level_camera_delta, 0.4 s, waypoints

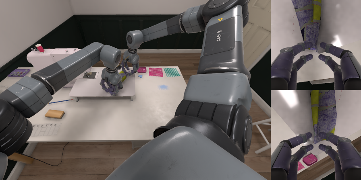R -50 530 691, -17 98 9, -87 -19 46, 19, tips 22 -21 174, 22 17 173, -22 18 173, -22 -18 173. L -157 531 493, -17 98 9, 87 19 -46, 22, tips 22 21 174, 22 -20 174, -22 -18 174, -22 18 174. Camera 1382, 0 73 68, 100 0 0

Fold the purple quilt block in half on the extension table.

R500508499500500500510t500497502i500507502m500507502r500493502 L500508499501500500508t500503502i500495502m500494502r500506502
